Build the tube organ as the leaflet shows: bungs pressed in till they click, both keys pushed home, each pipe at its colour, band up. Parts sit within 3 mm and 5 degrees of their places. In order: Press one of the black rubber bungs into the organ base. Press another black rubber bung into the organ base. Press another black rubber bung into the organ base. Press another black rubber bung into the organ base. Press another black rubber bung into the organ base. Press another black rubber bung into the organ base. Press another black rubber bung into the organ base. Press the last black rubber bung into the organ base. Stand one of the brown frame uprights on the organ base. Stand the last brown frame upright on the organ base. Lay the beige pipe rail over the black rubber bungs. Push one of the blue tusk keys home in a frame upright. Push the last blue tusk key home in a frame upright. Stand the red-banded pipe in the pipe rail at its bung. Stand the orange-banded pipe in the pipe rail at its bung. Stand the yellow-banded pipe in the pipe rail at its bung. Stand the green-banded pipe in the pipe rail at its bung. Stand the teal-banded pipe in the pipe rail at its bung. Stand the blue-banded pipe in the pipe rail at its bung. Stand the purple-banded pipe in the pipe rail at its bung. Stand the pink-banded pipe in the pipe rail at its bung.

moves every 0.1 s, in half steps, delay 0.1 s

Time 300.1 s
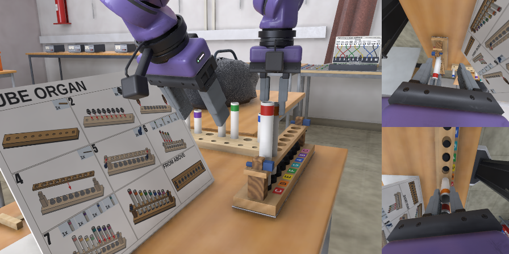C515 R542538413499600500596501471023e585454479 L506530377537582544423501564061e504460274

R502500501
hold
R502500501
hold
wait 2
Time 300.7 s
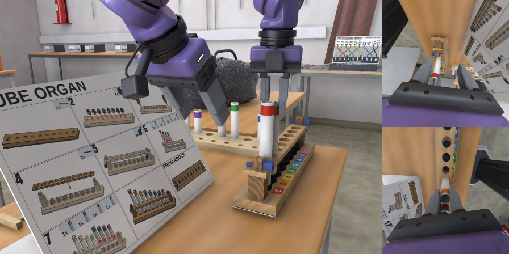C515 R543538413499600499596501471023e585454479 L506530377537582544423501564061e504460274

R498500499
hold
hold
hold
hold
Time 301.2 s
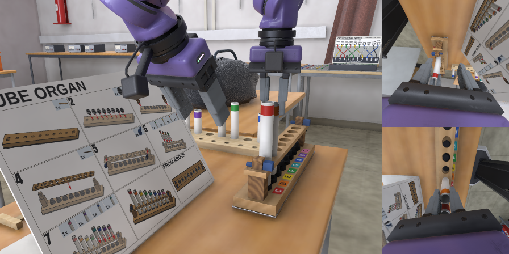C515 R542538413499600500596500471023e584454479 L506530377537582544423501564061e504460274

R500502500
R500504500
R500506500
R500508500
R500508500
hold
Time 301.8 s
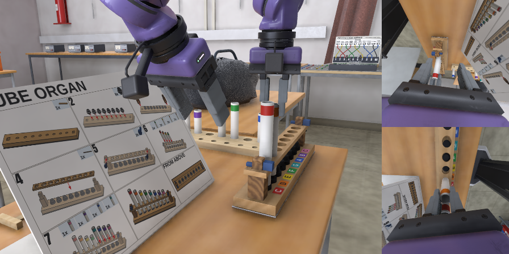C515 R542539413499600500596500471023e584454479 L506530377537582544423501564061e504460274

R500506500
R500506500
R500508500
hold
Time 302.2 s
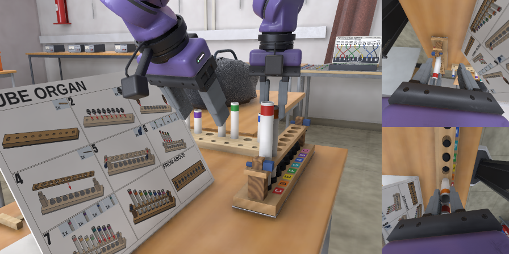C515 R542540413499600500596500471023e584455479 L506530377537582544423501564061e504460274

R500506500
R500506500
hold
R500508500
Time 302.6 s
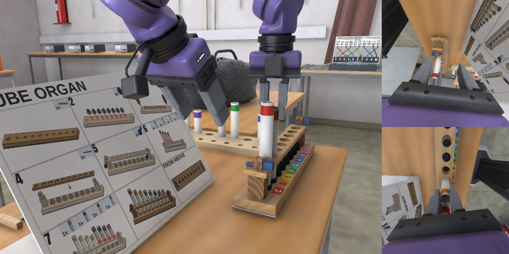C515 R542541413499600500596501471023e584455479 L506530377537582544423501564061e504460274

R500510500
R500500500
hold
hold
hold
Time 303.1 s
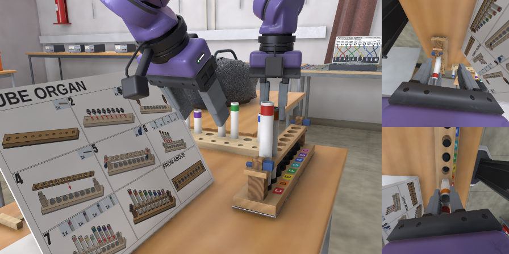C515 R542541413499600500596501471023e584455479 L506530377537582544423501564061e504460274

hold
hold
R500500500500500500514
R500500500498500499511
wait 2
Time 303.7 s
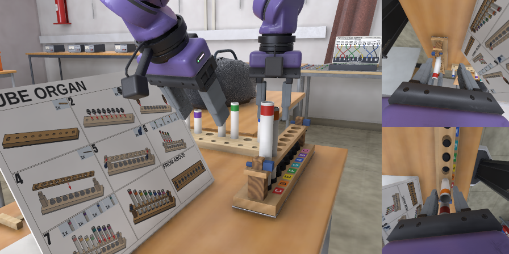C515 R542541413499600500596500471034e584455479 L506530377537582544423501564061e504460274

R501496503
R501486503
R501472503
R499454502
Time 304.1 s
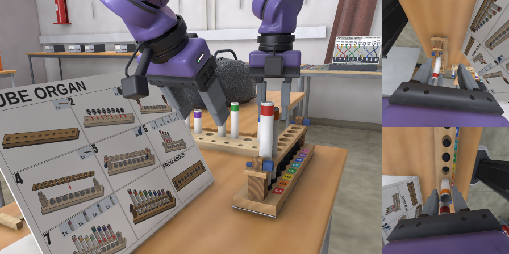C515 R542540413500600499596500471034e584455479 L506530377537582544423501564061e504460274

R495440507502498501500
R490434522504494501500
R483442542507486500500
R477462569510478500500
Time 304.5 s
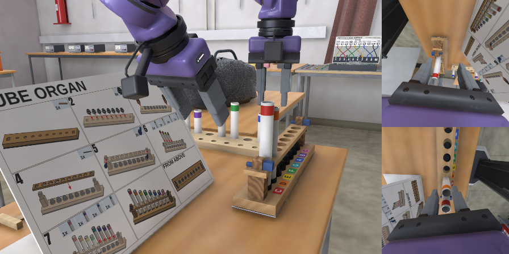C515 R542533414499600500596501472034e586451480 L506530377537582544423501564061e504460274

R470484589513472499500
R466498603513468499500
R461502609516466499500
R460502611516464499500
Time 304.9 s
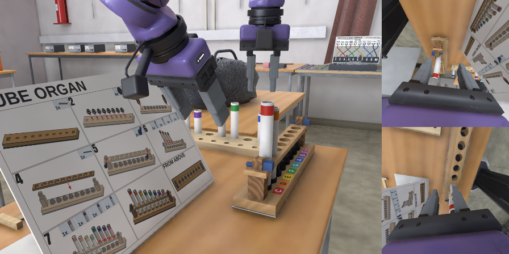C515 R537528426499600505599502485034e591446481 L506530377537582544423501564061e504460274

R459502615517464500500
R459504615516464501500
R457504616516464501505
R455504615516464501500
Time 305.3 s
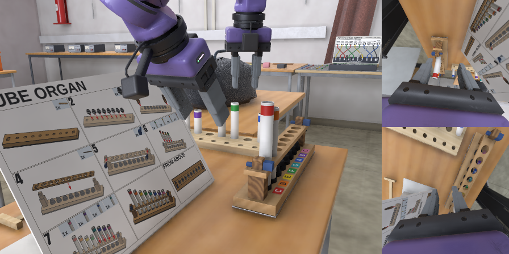C515 R531529443498599513600502504034e594444483 L506530377537582544423501564061e504460274

R454506612516464501500
R452508608518466503497
R451510607517466504500
R449510606517466507500
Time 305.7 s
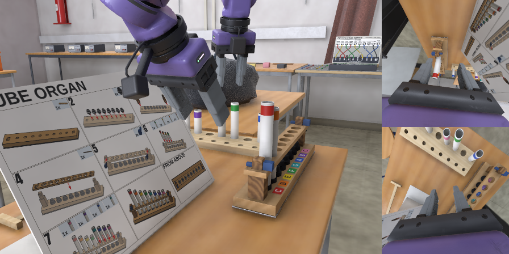C515 R524530460494598520597501523039e596443484 L506530377537582544423501564061e504460274

R449510606516466509500
R447512605515466510500
R444514602515464510500
R441516600515464510500
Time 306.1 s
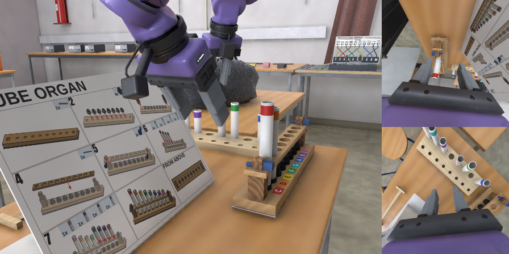C515 R516531476487596526592502540036e597445484 L506530377537582544423501564061e504460274

R436516599516464511503
R436518599515466513500
R436518599515466513500
R438520601515466513500
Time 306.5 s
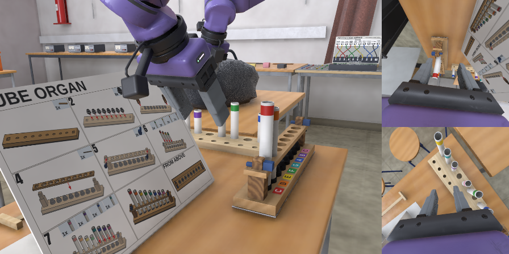C515 R506534491477593530582503557039e596449485 L506530377537582544423501564061e504460274

R438520601515466513500
R437520598515466513500
R439520596515466513505
R440520594514466512500
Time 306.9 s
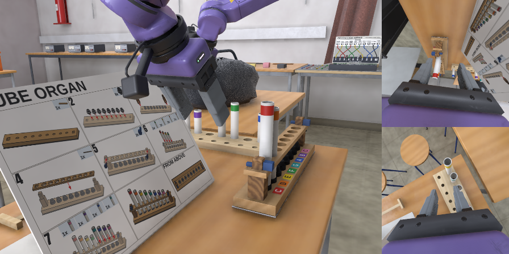C515 R497537506466589531571502571039e593456485 L506530377537582544423500564061e504460274

R444522588514468512500
R452524576512472511500
R463528557509480508500
R478530536505488506500
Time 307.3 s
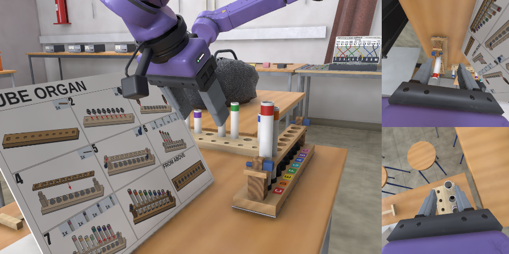C515 R488540520456584530557500582044e589465483 L506530377537582544423501564061e504460274

R489528516502494504503
R495520507
R499510502501500503495
hold
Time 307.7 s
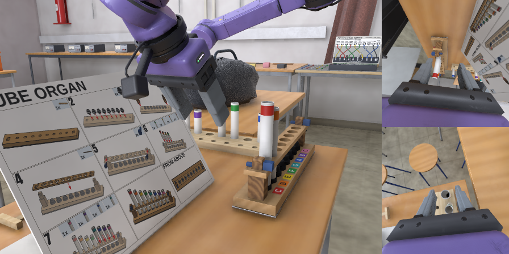C515 R485544525452583530553500585047e586470481 L506530377537582544423501564061e504460274

hold
R500500500500500500500
hold
hold
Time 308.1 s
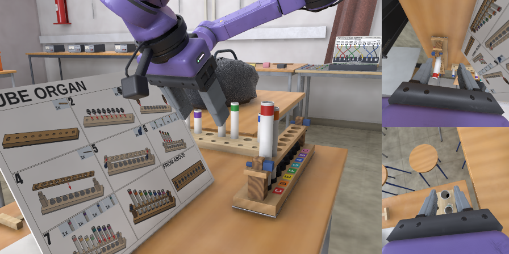C515 R485545525452582530553500585042e586471481 L506530377537582544423501564061e504460274

hold
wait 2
R497504498500500500503
R494508498
R492514497501500498494
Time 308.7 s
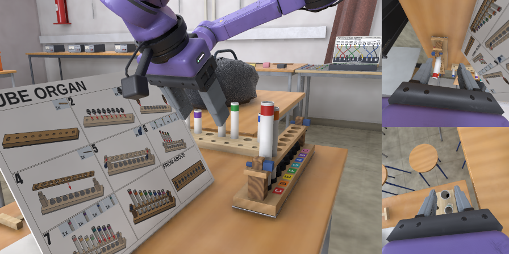C515 R485545525452582530553500585045e586471481 L506530377537582544423501564061e504460274

R494522498501500498493
R495528497
R497532498
R497530498
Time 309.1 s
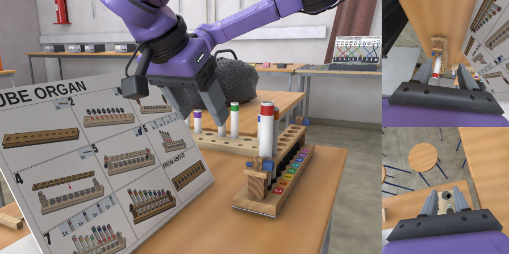C515 R484547524452583530553499585038e584473479 L506530377537582544423501564061e504460274

R497528498
R498522499
R499516502
R500510500
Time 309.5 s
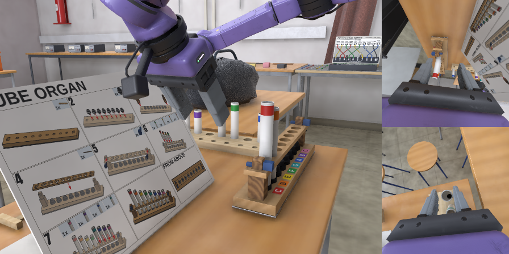C515 R483552524452583530553499585038e582476477 L506530377537582544423501564061e504460274

hold
R500502500
R500500500500500500462
hold
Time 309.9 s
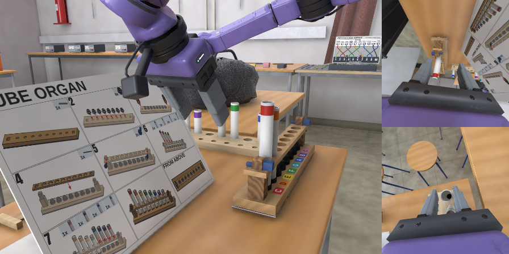C515 R483553524452583530553499585038e582477476 L506530377537582544423501564061e504460274

R500500500
hold
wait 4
R500492500
R501484498
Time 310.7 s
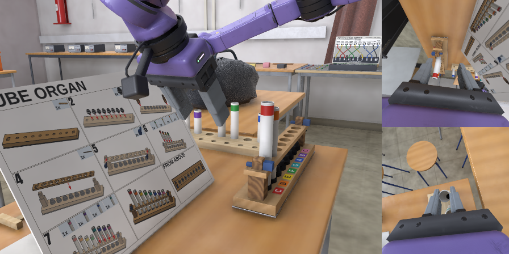C515 R483553524452583530553499585024e582477476 L506530377537582544423501564061e504460274

R501468498
R502456497
R502444489499498502500
R503436478499494502500
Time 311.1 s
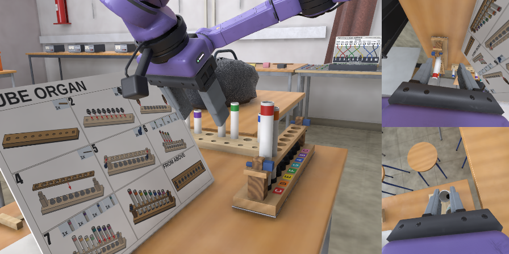C515 R483549524452582531553499585024e583475478 L506530377537582544423501564061e504460274

R505438455497488501500
R504442430498482499500
R508450411498478499500
R512452399500474500500
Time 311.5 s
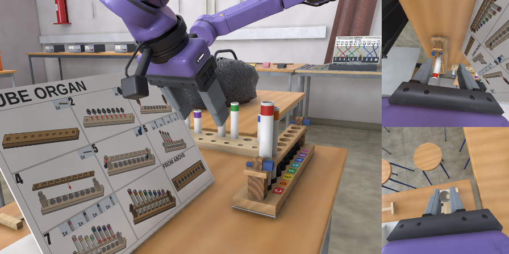C515 R484539517450582527547500588024e588467482 L506530377537582544423501564061e504460274

R521456395500470500500
R533460396499466502500
R546470398498462499500
R557476401498460499500
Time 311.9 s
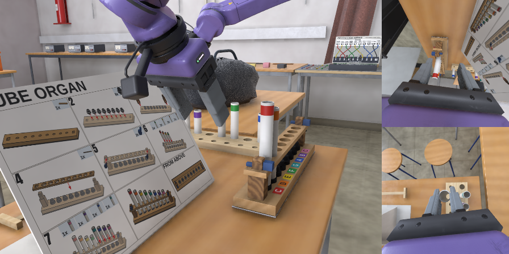C515 R487533502446582520533499594024e595459486 L506530377537582544423501564061e504460274

R563484402498458499500
R568488406500456500500
R570492405500454500500
R573490405500454500500
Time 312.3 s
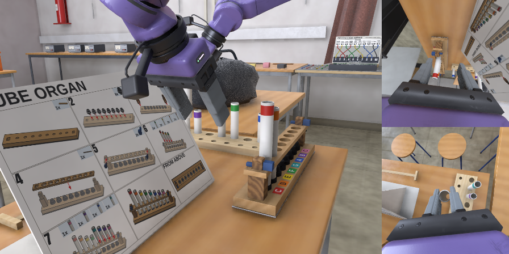C515 R496530487443582508512499599024e605455490 L506530377537582544423501564061e504460274

R575488406498454499500
R576486404498454499500
R576486407498454499500
R575488409498454499500
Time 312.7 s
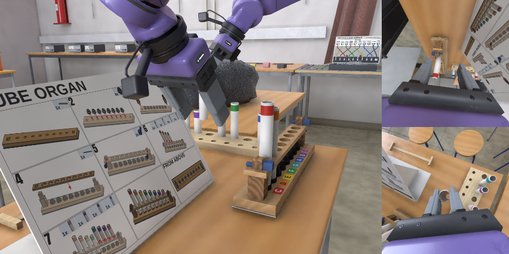C515 R508528473443582494489499599024e615454493 L506530377537582544423501564061e504460274

R576490411500454500500
R576492414498454499500
R577490413500454500500
R579486411498454499500
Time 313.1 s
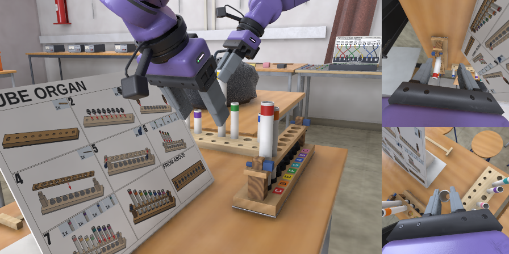C515 R519526459446582481466499594024e624454494 L506530377537582544423501564061e504460274

R578486408500454500500
R575488409498454499500
R570494405500454500500
R565498402498454499500
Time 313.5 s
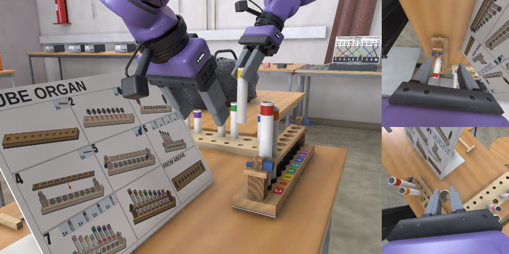C515 R531524446452582469445499583024e631454494 L506530377537582544423501564061e504460274

R557502396498456499500
R549506393498458499500
R544508397500460500500
R538510407500464500500
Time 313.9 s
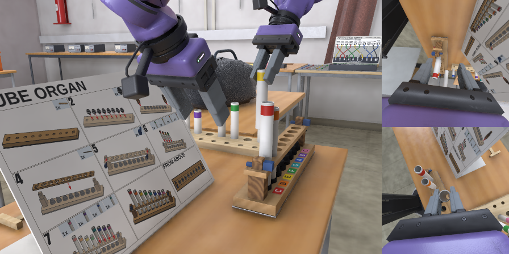C515 R540524430461582459427500568024e632454494 L506530377537582544423501564061e504460274

R530518428500472500500
R520526450500480500500
R512532472
R506532487
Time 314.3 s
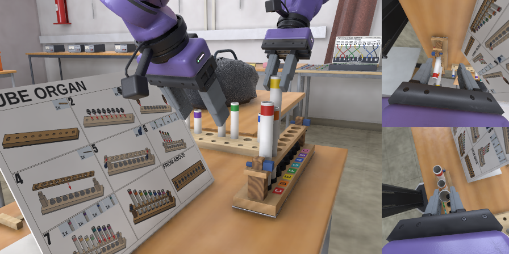C515 R544527419467582454418499557024e626453494 L506530377537582544423501564061e504460274

R503522495
hold
hold
hold
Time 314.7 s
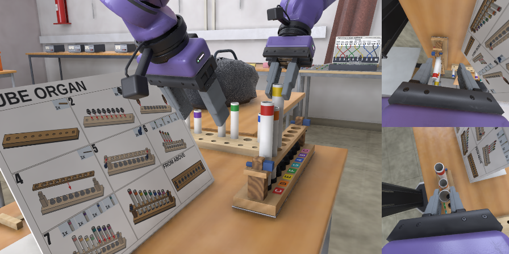C515 R545531418468582453417499556024e624455494 L506530377537582544423501564061e504460274

hold
R502502501
R502504504
R504506505
R504508505
R503510502
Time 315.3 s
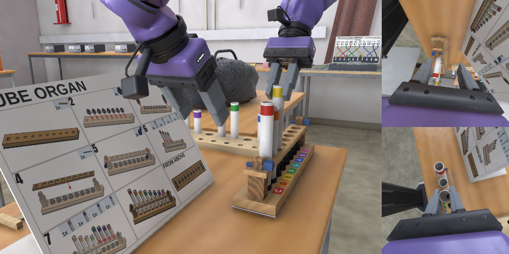C515 R545531418468582453417499556024e624455494 L506530377537582544423501564061e504460274

R502510501
R500510500
R502508501
R502510501
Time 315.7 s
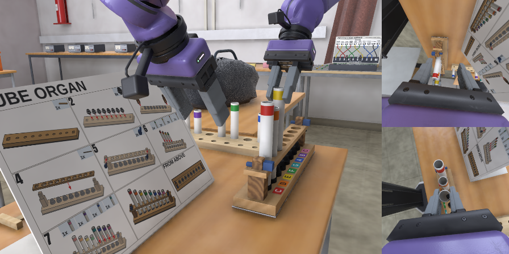C515 R546533419468582453417499556024e624455494 L506530377537582544423501564061e504460274

R502514501
R500500500
hold
hold
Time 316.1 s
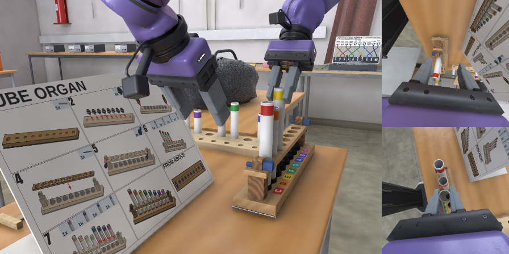C515 R546533419467582453417499556024e624456494 L506530377537582544423500564061e504460274

hold
hold
hold
hold
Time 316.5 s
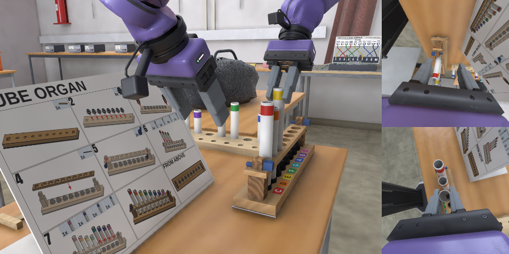C515 R546533419468582453417499556024e624455494 L506530377537582544423501564061e504460274

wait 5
R498500499
R497500498
hold
hold
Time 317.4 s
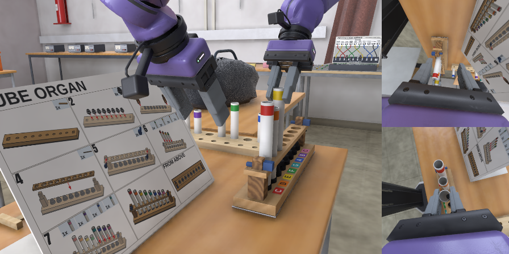C515 R545533419468582453417499556024e623455494 L506530377537582544423501564061e504460274

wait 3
R500502500
R500506500
R500508500
R500510500
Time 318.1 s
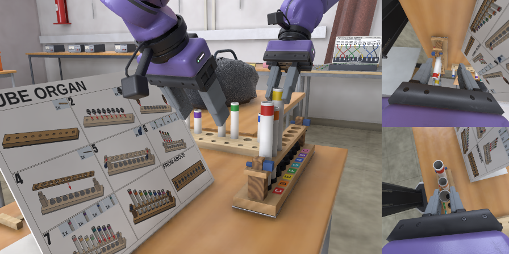C515 R545533418468582453417499556024e623455494 L506530377537582544423501564061e504460274

R501512498
R499514497
R499514497
R500514500
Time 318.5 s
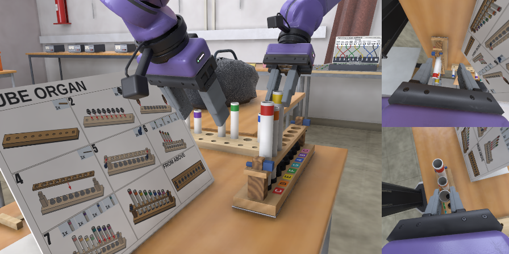C515 R545535418468582453417500556024e622456494 L506530377537582544423501564061e504460274

R502514501
R502516501
R502516501
R502516501
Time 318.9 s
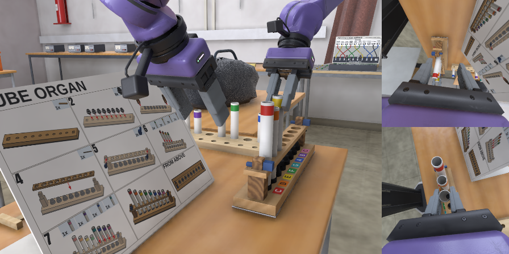C515 R545537418468582453417499556024e622457494 L506530377537582544423501564061e504460274

R502516501
R502516501
R501514498
R501512498
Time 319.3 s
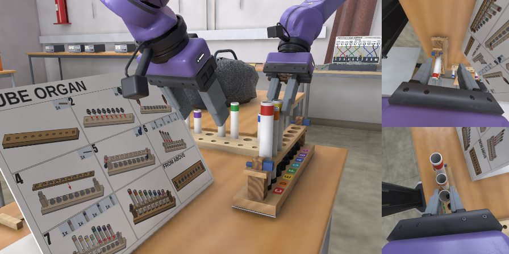C515 R545540418468582453417499556024e621458494 L506530377537582544423501564061e504460274

R500510500
R500510500
R502510501
R500510500
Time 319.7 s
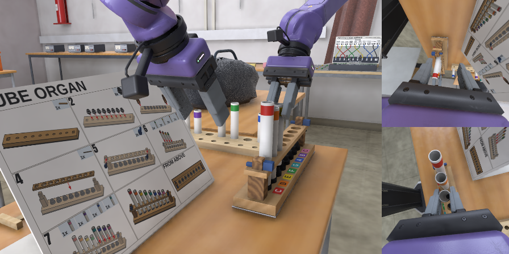C515 R545541418468582453417499556024e620459494 L506530377537582544423501564061e504460274

R499510502
R499510502
R499508502
R499510502
